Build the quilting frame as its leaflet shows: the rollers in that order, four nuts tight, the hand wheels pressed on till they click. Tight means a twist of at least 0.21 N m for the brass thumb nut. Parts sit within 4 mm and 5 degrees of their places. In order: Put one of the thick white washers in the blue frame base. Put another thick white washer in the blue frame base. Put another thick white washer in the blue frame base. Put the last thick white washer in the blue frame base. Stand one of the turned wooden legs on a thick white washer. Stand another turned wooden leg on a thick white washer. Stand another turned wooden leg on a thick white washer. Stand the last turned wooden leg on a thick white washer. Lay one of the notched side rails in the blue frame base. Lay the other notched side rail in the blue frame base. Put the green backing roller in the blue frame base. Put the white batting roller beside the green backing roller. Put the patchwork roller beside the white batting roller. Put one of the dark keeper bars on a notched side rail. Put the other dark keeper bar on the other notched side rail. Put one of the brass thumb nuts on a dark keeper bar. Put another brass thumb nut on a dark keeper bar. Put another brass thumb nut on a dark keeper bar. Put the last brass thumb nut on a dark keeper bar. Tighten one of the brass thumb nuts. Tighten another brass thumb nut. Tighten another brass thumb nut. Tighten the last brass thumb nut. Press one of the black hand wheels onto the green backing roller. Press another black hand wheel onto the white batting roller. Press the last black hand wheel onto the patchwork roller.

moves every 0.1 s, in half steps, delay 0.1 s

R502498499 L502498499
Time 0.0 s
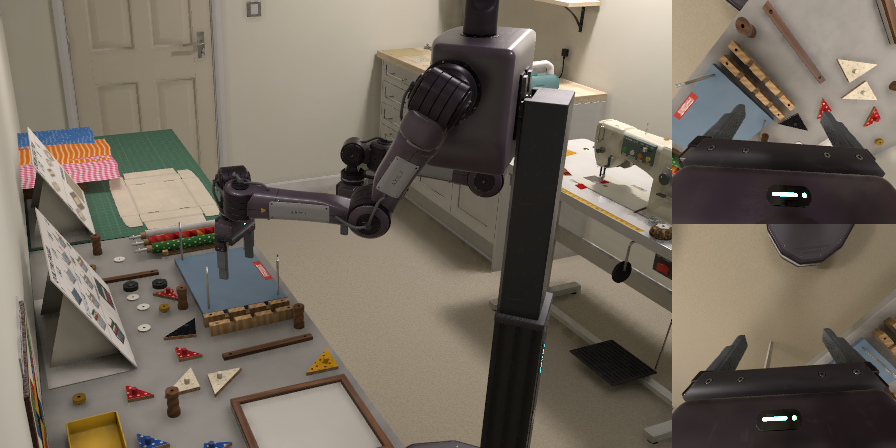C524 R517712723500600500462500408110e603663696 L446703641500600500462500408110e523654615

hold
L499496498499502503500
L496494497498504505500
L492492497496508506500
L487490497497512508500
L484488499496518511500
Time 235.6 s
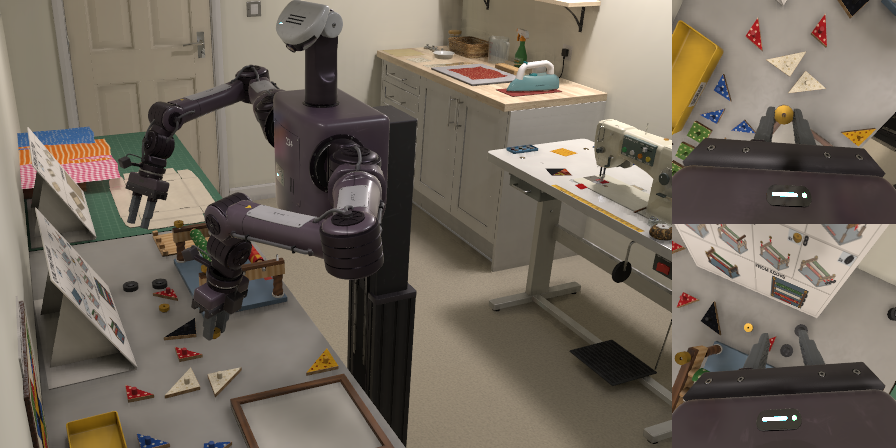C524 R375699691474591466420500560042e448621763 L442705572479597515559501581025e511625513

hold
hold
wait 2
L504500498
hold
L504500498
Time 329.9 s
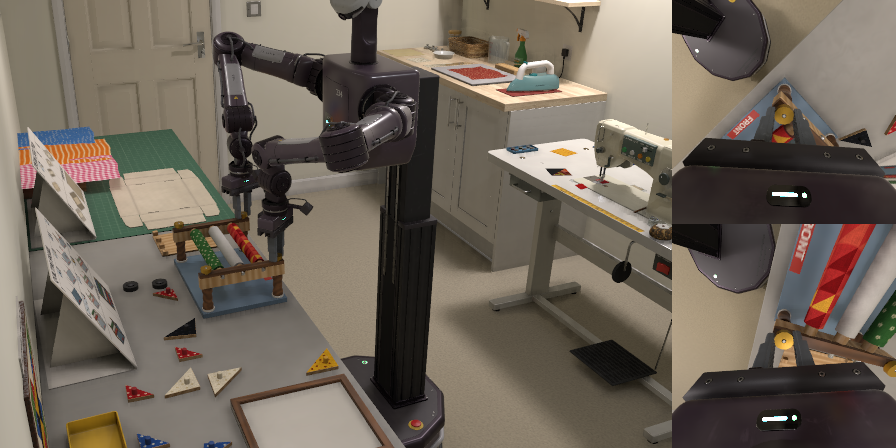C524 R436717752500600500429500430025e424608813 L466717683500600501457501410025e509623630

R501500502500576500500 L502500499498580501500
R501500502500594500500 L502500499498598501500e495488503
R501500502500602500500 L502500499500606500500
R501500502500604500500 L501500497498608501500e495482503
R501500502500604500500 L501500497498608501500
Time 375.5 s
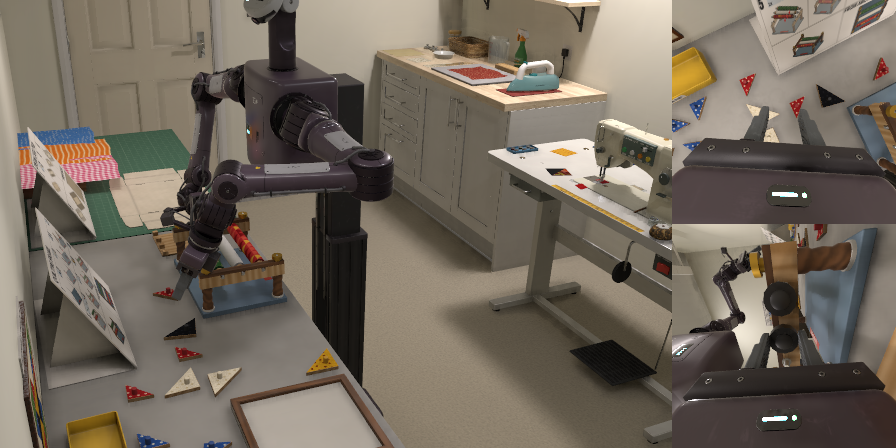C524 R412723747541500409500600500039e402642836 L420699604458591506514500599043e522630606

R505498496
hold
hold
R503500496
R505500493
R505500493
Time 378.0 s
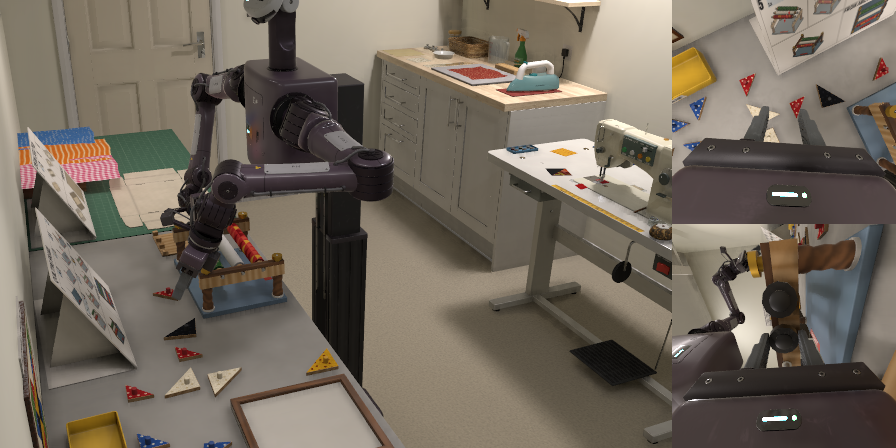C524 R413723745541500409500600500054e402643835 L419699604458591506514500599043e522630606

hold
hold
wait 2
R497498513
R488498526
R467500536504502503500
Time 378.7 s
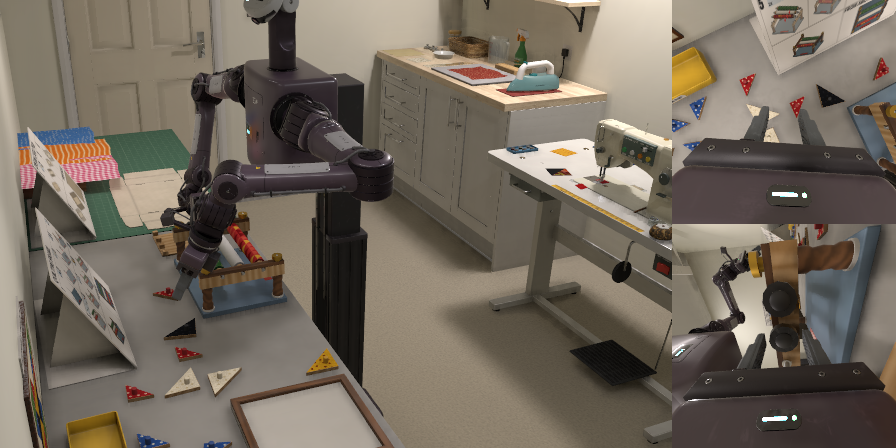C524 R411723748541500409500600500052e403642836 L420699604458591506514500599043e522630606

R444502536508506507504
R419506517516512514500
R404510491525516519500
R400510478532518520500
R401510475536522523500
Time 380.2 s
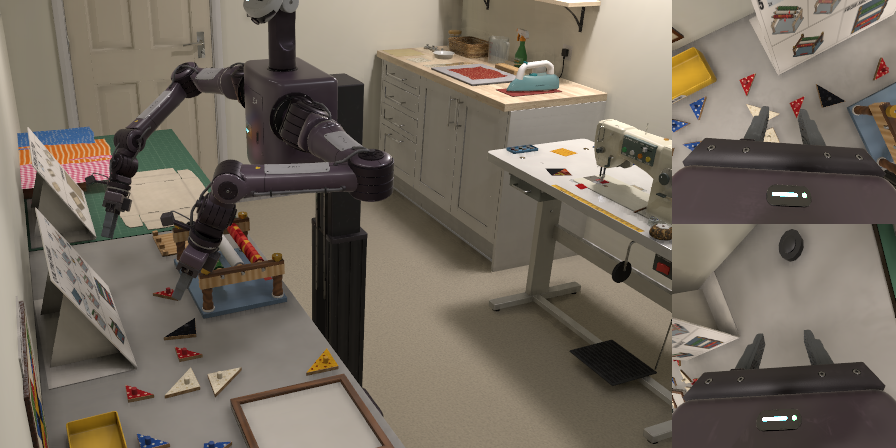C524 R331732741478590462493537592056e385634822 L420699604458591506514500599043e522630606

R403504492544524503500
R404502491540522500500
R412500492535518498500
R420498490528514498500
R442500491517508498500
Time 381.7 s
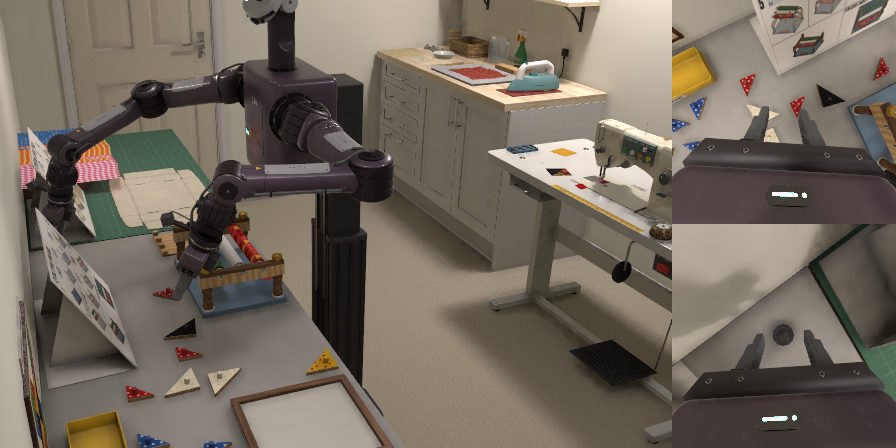C524 R300735737475597503512500599056e370637778 L420699604458591506514500599043e523630606

R508548494501500502500
R507550496
R504542500500500500500
R505528502
R504516503
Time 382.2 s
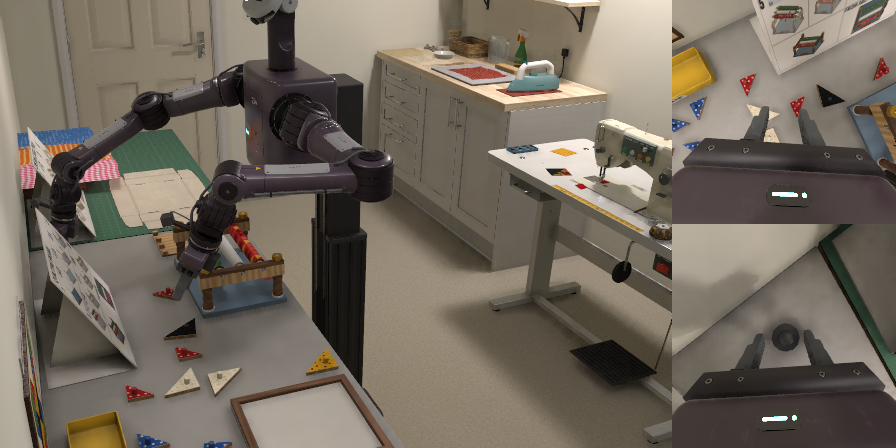C524 R301747735475597504513500599056e372644773 L420699604458591506514500599043e523630606

hold
R502500504
R502498504500500500460
R502500504500500500460
R502500504500500500460
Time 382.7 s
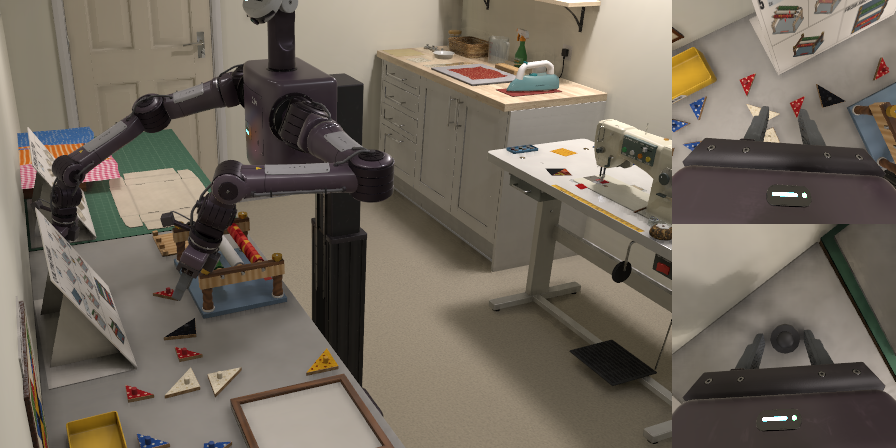C524 R301748735474597504512500599056e372645772 L420699604458591506514500599043e523630606

hold
R504498503498500501460
R504498503498500501490
R502498504500500500490
R501498502500500500490
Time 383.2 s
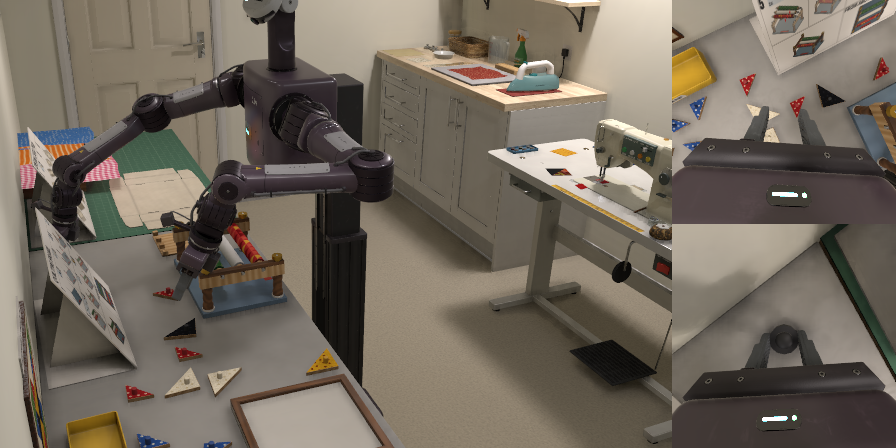C524 R301748736474597503512500599039e372645773 L420699604458591506514500599043e523630606

hold
hold
hold
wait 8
R504498505
hold
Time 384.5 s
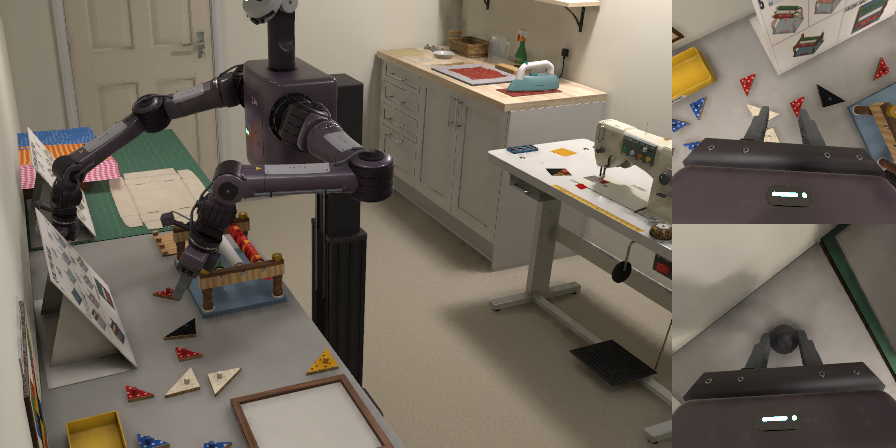C524 R301748736474597503512500599039e372645773 L420699604458591506514500599043e523630606

hold
hold
R503484501
R503466501
R503440501e494460519
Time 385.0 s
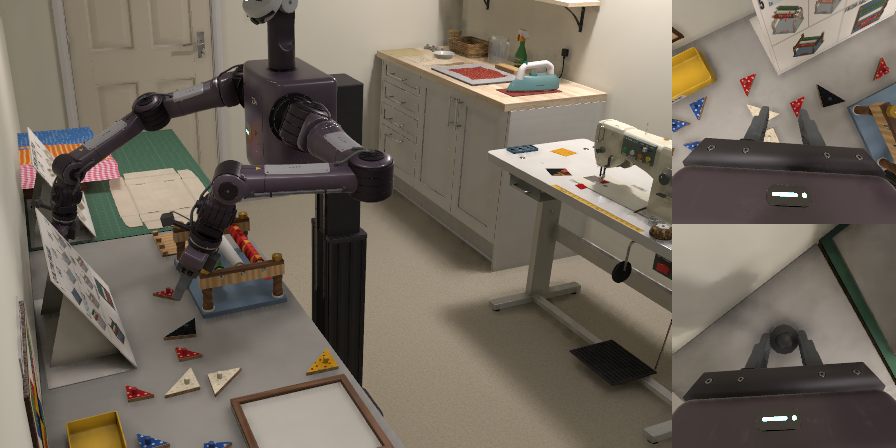C524 R301745735474596503512500599039e371643775 L420699604458591506514500599043e523630606

R509420505496498500500
R531420509487496500500e498464583
R556432515480494501500e514480615
R578448522474490502500e533488631
R593468526470488502500e548492630
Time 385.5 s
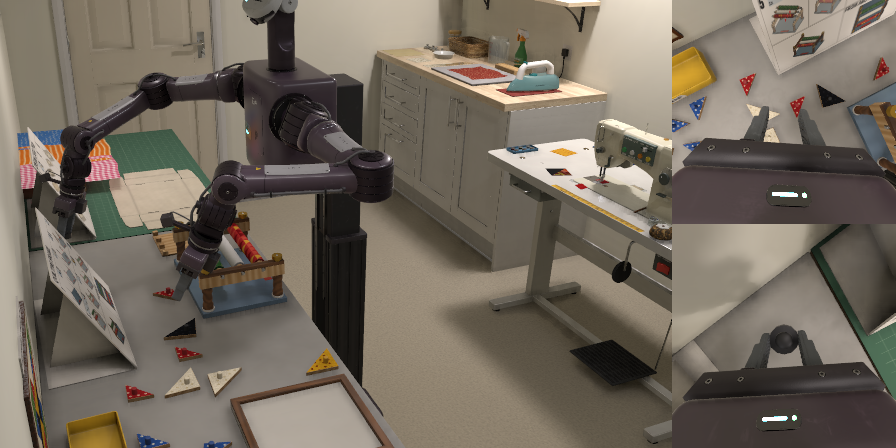C524 R312726738473596489507514599039e374633802 L420699604458591506514500599043e523630606

R599482525467488501500e560492622
R603488523464488500500
R603488523462486499500
R601490524461486497500
R604492525458486496500
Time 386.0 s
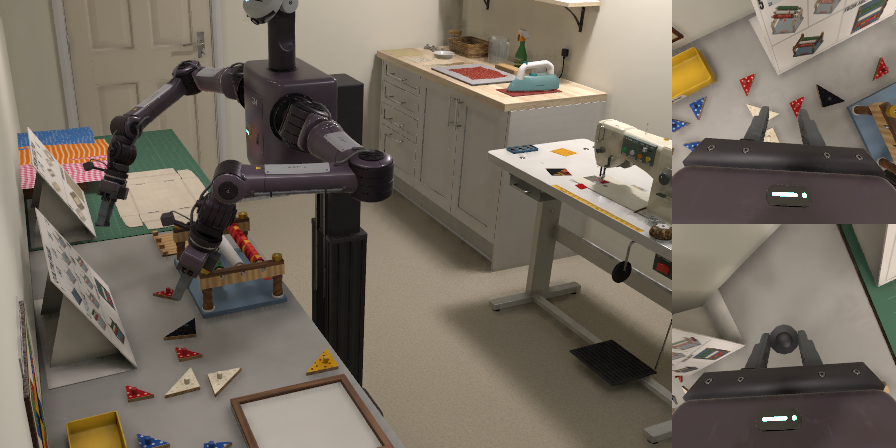C524 R340722744476586455496546589039e395631833 L420699604458591506514500599043e523630606

R606494526458484496500
R606494526458484496500
R604494525457484494500
R602492526456484493500
R603492528458486492500
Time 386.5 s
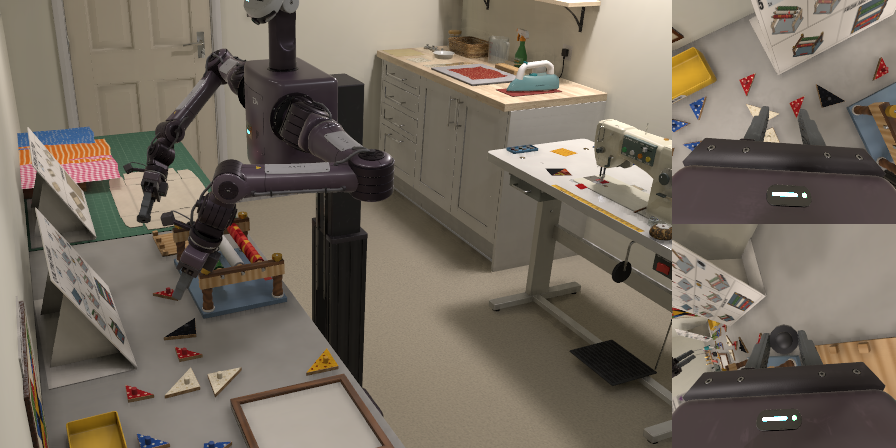C524 R368719751489562422488577563039e417625846 L420699604458591506514500599043e522630606

R603492528460486491500
R605494529460486491500
R604496529462486490500
R603496532463486489500
R603496534465486488500
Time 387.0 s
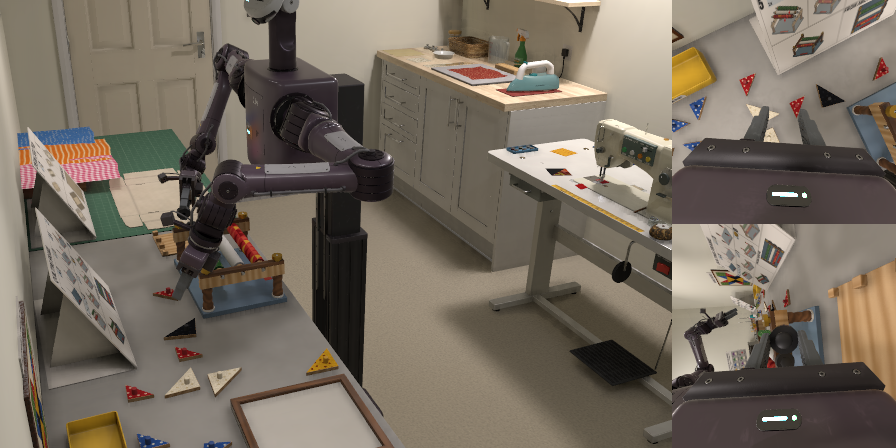C524 R397717759504529405490595529039e420623847 L420699604458591506514500599043e522630606

R606498535468488489500
R609500536472488489500
R604506531475490490500
R580518512480492492500e470562479
R551528491488494493500
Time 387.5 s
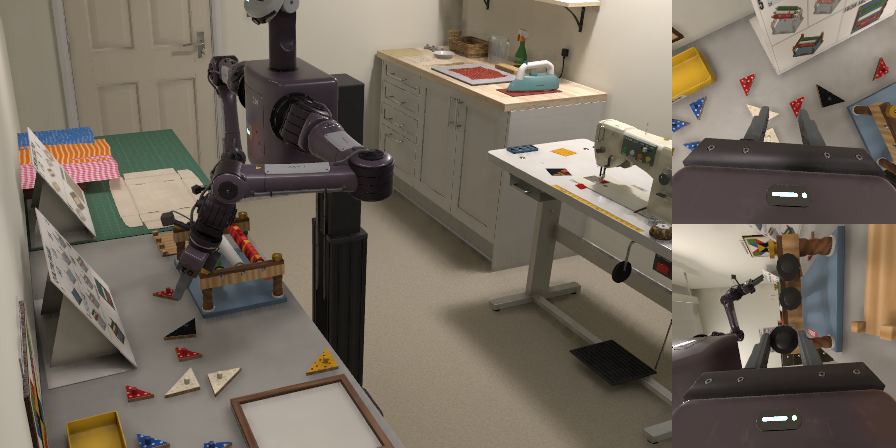C524 R423719766515504401498600504039e413633844 L420699604458591506514500599043e522630606

R534526479493498495500
R520512477496500500500
R510504484
R506502490
R504500494
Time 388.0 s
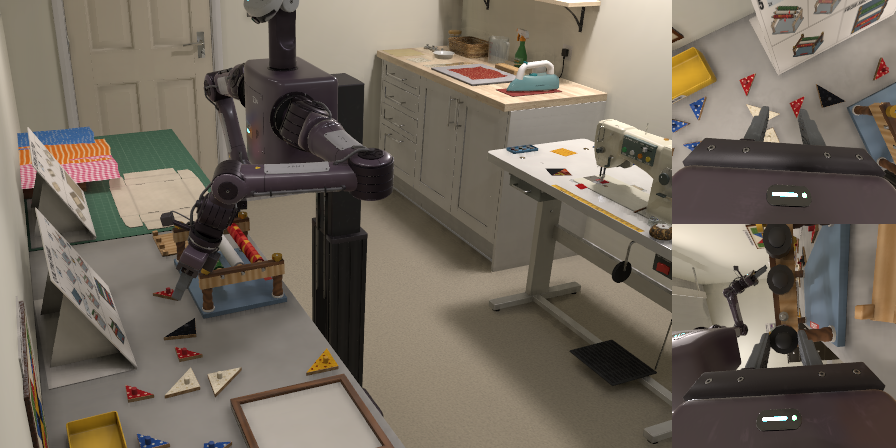C524 R429723761517500401500600500039e412641841 L420699604458591506514500599043e522629606

hold
R501500502
hold
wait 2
R500500500
hold
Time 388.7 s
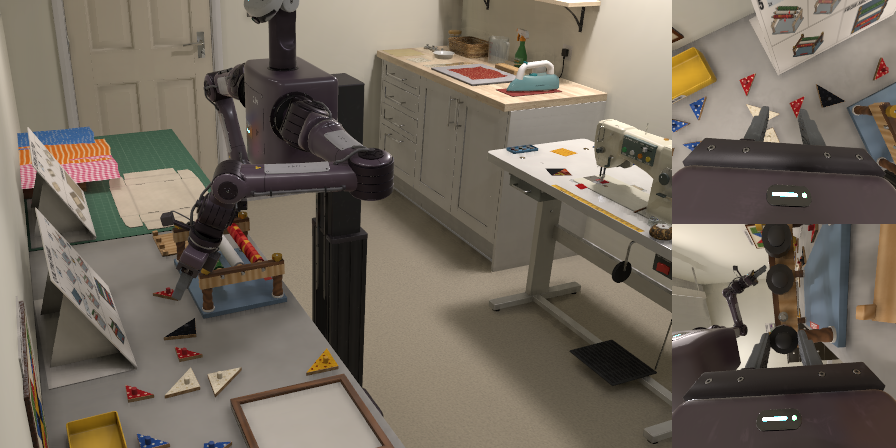C524 R428723761517500401500600500039e411641841 L420699604458591506514500599043e522629606

hold
hold
R488500490
R477500480
R476498478
R479498479
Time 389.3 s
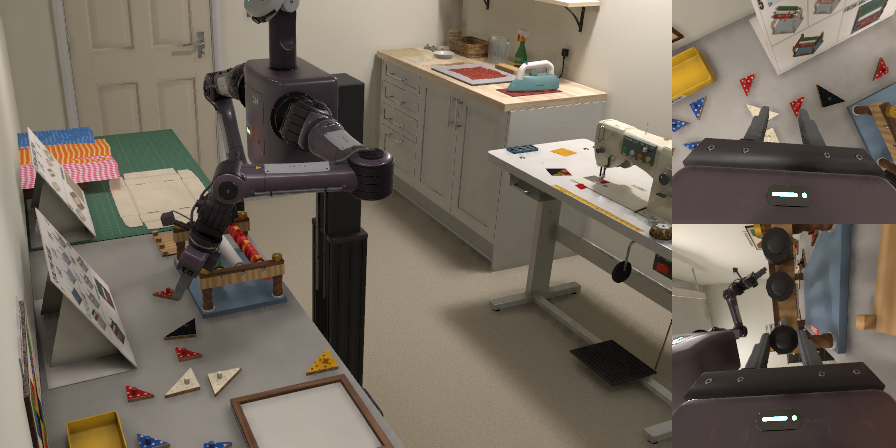C524 R425723758517500401500600500039e411641841 L420699604458591506514500599043e522629606

R490498485
R500498491
R504500494
R506500495
R505500493
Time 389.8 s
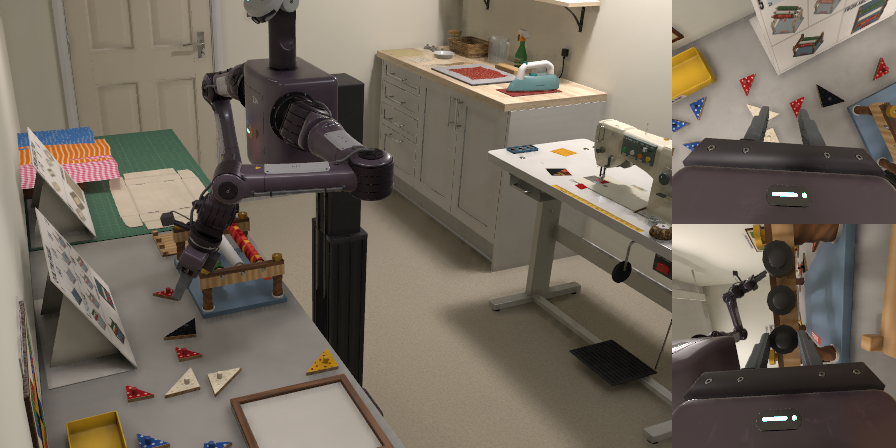C524 R423723755517500401500600500039e410642840 L420699604458591506514500599043e522629606

R504498494
R504498494
R506500495
hold
R504498498
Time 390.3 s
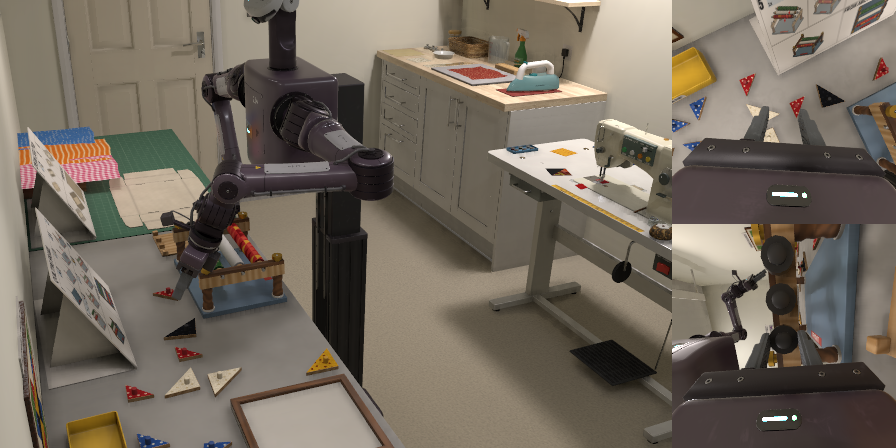C524 R424723753517500401500600500039e410643840 L420699604458591506514500599043e522629606

hold
hold
R503500496
R505500493
R505500493
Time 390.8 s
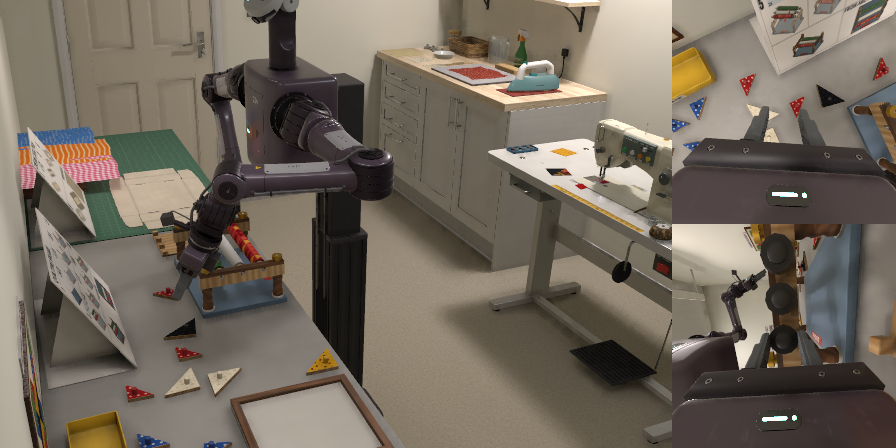C524 R424723752517500401500600500039e410643840 L420699604458591506514500599043e522629606

R505500493
R504500494
hold
hold
hold
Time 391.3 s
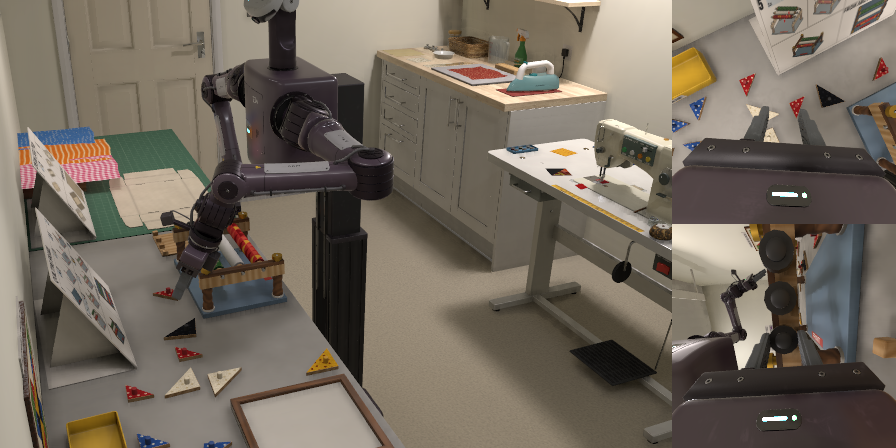C524 R425723751517500401500600500039e410643840 L419699604458591506514500599043e522629606

R504500494
R505500493
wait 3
R503500496
R501500502
R500500504
R499500507
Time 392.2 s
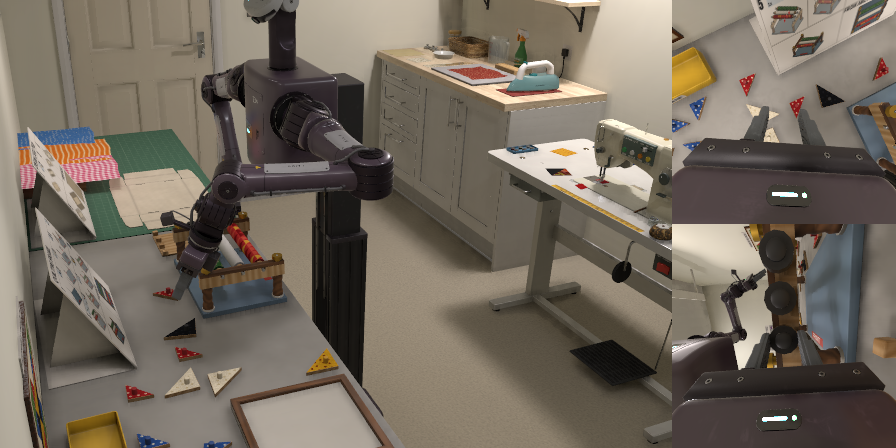C524 R425723751517500401500600500039e410643840 L420699604458591506514500599043e522629606

hold
R498500505
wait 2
R501500502
R502500499
R504500498
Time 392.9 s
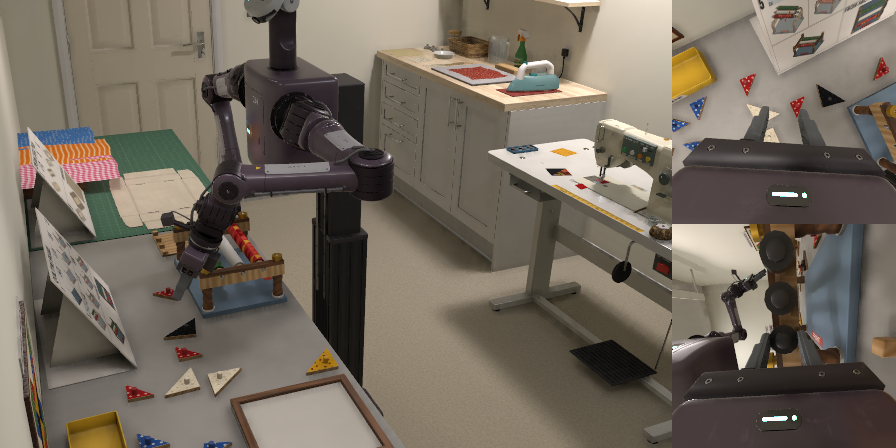C524 R425723751517500401500600500039e410643840 L420699604458591506514500599043e522629606

R504500498500500500515
R505500496500500500513
hold
hold
hold
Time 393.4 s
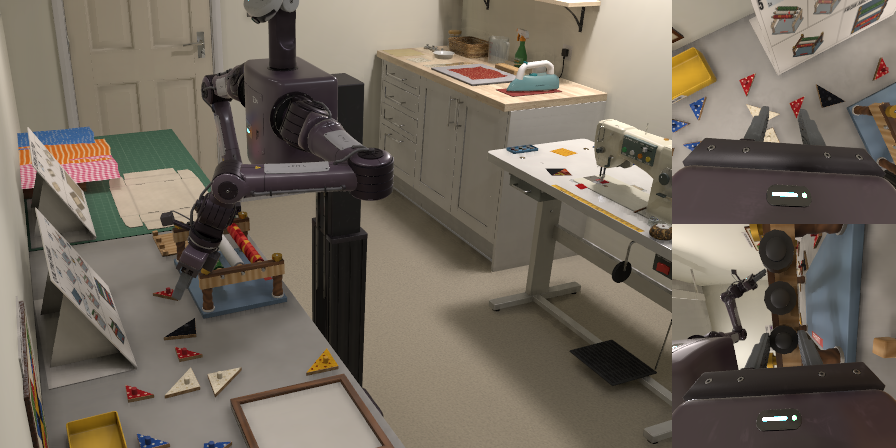C524 R425723751517500401500600500053e410643840 L419699604458591506514500599043e522629606

hold
hold
R501500502
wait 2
R496500511
R490498525
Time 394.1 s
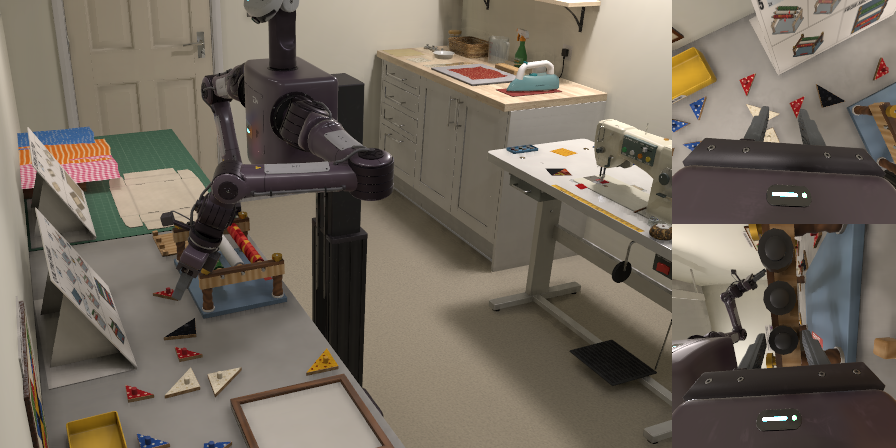C524 R425723751517500401500600500052e410643840 L420699604458591506514500599043e522629606

R484498545
R483498566
R495494580
R506490589
R513490585
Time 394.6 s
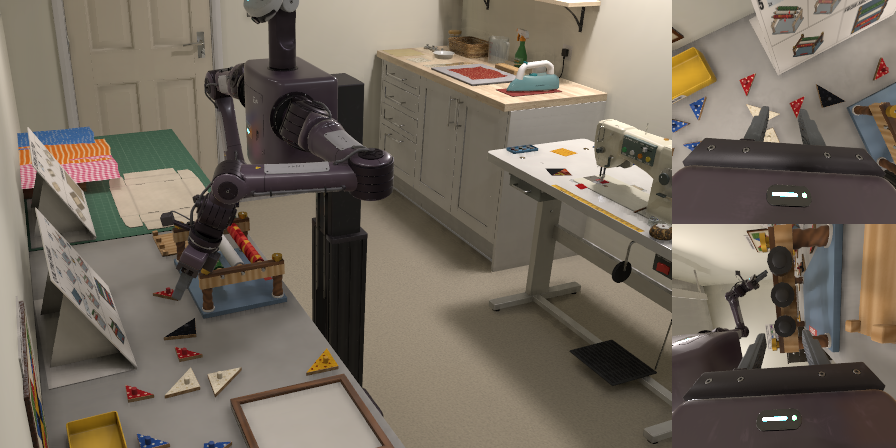C524 R422722770517500401500600500052e413639843 L420699604458591506514500599043e522629606

R513492576
R509494554
R506496530
R503498512
hold
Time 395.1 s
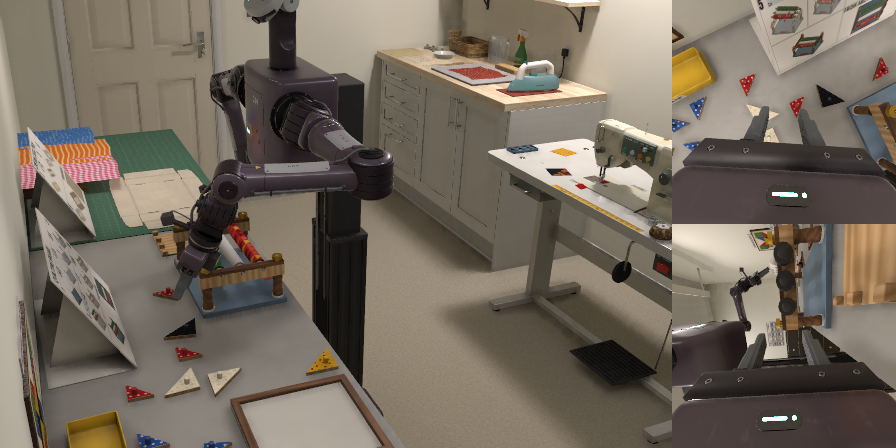C524 R424720783517500401500600500052e416642843 L419699604458591506514500599043e522629606

hold
hold
hold
hold
hold
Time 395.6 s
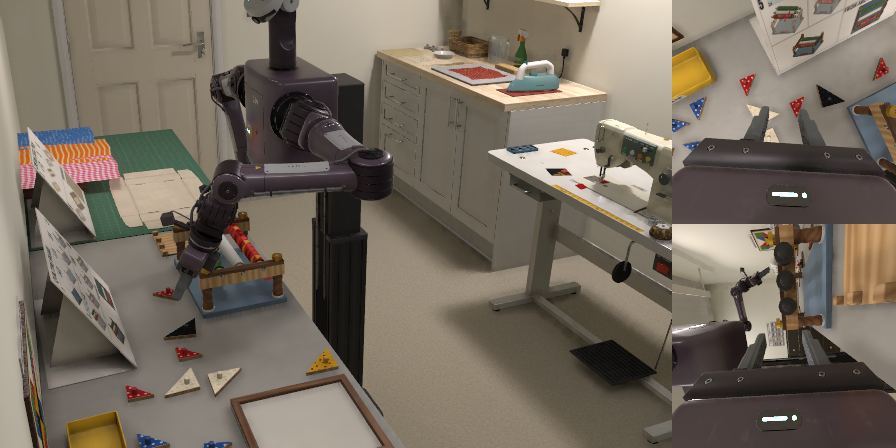C524 R424720783517500401500600500052e416642843 L420699604458591506514500599043e522629606

hold
hold
hold
hold
hold
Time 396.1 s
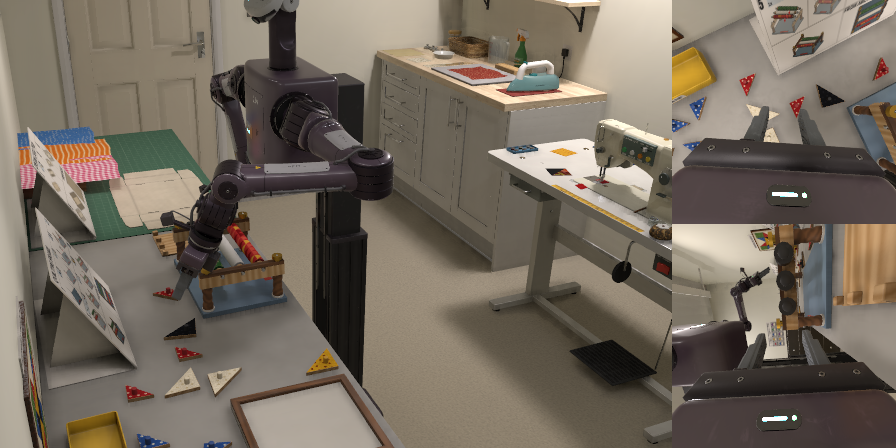C524 R424720783517500401500600500052e416643843 L420699604458591506514500599043e522629606

done
